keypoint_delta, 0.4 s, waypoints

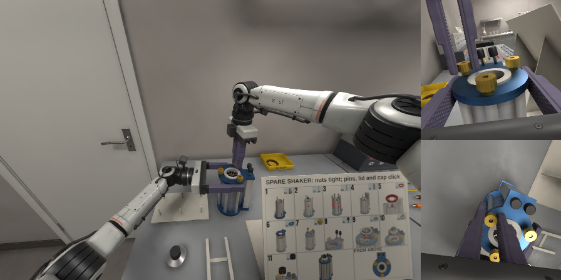R 102 339 433, 0 100 0, 25 0 -97, 20. L 102 373 396, 100 0 0, 0 0 -100, 100. Base. Camera 536, 0 48 88, 100 0 0

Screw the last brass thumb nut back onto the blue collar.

R500500501527500486472500515 L499501501500498509502499489 B500500500
